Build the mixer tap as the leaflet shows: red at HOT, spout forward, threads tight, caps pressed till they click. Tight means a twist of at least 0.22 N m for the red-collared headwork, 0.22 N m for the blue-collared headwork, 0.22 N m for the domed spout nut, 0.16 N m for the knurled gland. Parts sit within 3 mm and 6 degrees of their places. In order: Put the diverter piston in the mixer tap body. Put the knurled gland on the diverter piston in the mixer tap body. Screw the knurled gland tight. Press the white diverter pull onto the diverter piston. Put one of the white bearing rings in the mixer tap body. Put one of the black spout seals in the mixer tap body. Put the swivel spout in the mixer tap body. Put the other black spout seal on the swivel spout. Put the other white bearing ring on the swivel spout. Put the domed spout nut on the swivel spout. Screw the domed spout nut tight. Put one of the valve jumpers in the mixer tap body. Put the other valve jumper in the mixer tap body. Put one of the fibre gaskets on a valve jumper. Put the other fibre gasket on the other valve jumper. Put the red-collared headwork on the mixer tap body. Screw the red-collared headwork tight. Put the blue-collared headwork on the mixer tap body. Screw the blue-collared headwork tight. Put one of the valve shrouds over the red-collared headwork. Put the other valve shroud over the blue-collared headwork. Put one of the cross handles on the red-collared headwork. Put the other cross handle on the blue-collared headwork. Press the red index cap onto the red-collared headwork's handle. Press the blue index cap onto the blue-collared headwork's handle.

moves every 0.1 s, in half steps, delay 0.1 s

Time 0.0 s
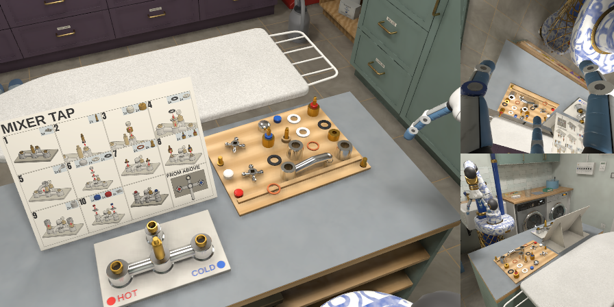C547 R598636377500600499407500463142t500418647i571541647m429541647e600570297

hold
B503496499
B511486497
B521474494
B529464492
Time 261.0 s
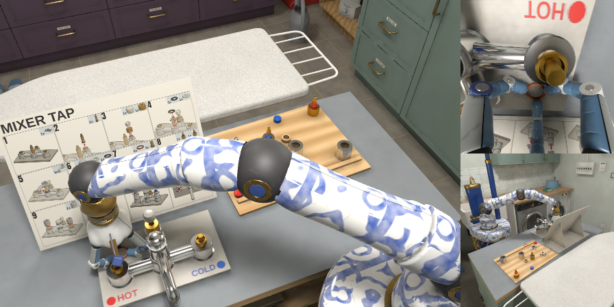C547 R438709376501600501401500513028t500476631i518510631m482511631e513621358

R500482500t500504499i496497498m505497499
R500478500t500504498i495497497m505496497
R502476499t500505498i494496497m506496497
R502480499i493496496m507496496
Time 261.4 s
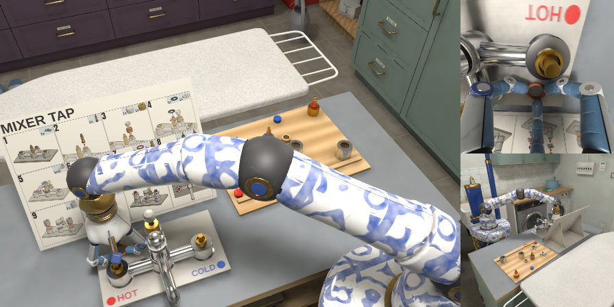C547 R438706376500600501401500513028t500476632i518510631m482511632e514619358

R500486500t500506497i492496496m507495496
Rt500507496i492495495m508495495
Ri491495495
hold
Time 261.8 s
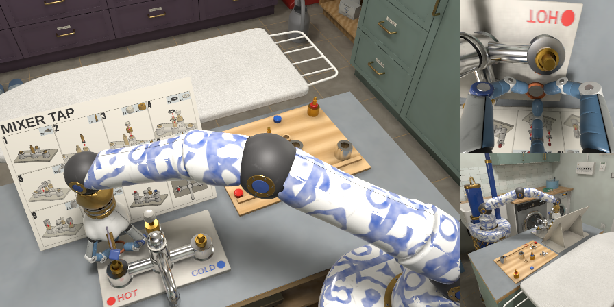C547 R438702376500600501401500513028t500476632i518510632m482511632e514618357

hold
R503482500
R502460499
R501438494500504500500
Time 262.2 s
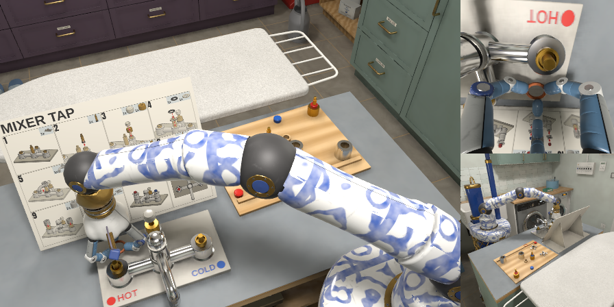C547 R438701376501600501401500513028t500476632i518510632m483511632e514618357

R501426487500508500500
R504428475500512500500
R509442464499516498500
R509470454499518498500
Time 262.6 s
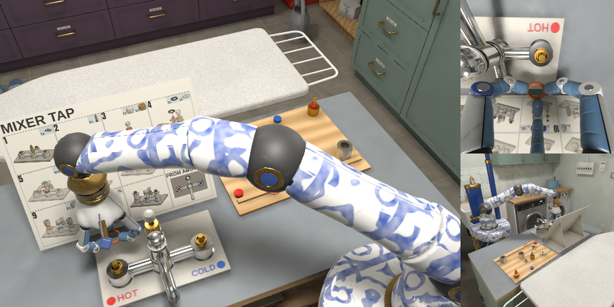C547 R439688374500600501402500519028t500476632i518510632m483511632e517611355

R509498451500518500500
R508528460500516500500
R506548468500512500500
R503550483500506500500
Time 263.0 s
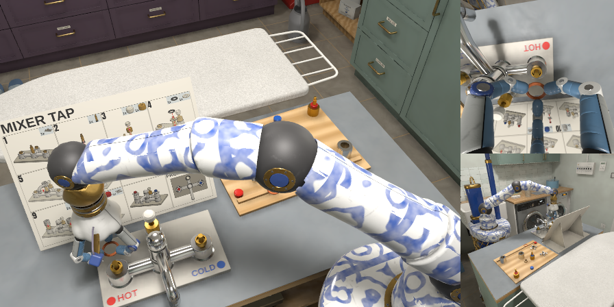C547 R441686364500600501405500531028t500476632i518510632m483511632e518606350

R501536494
R500518500
Rt500507497i490496495m508493495
hold
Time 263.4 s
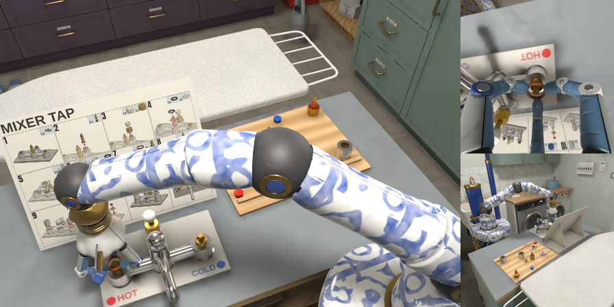C547 R441694362500600501406500533028t500476632i518510632m483511632e517608350

hold
hold
hold
hold
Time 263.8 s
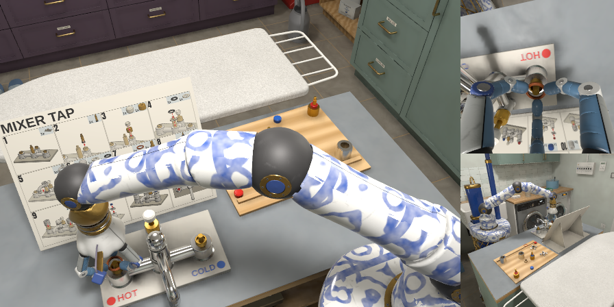C547 R441694362500600501406500533027t500476633i517510632m482510632e517608350

R502504499
R502508499
R502508499
R500506500
R500506503
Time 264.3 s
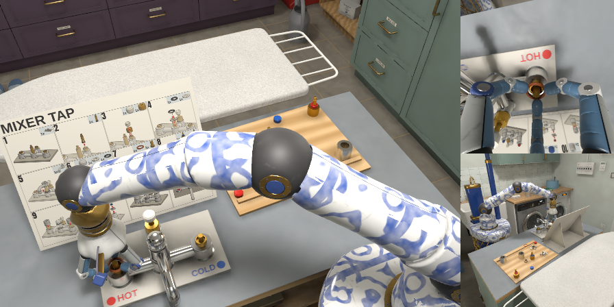C547 R441695362500600501406500533027t500476633i517510632m482510632e517608350

R500506503
R501506502
R500506500
R500504500
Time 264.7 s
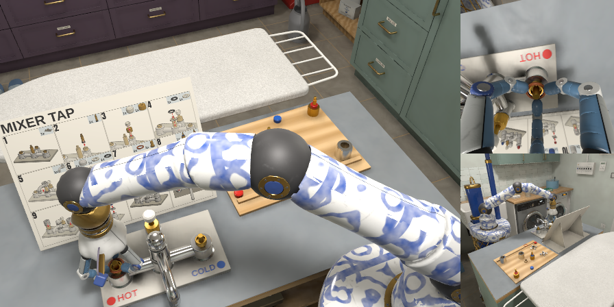C547 R441697362500600501406500533027t500476633i517510632m482510632e517609350

hold
hold
R500504500
R500510500
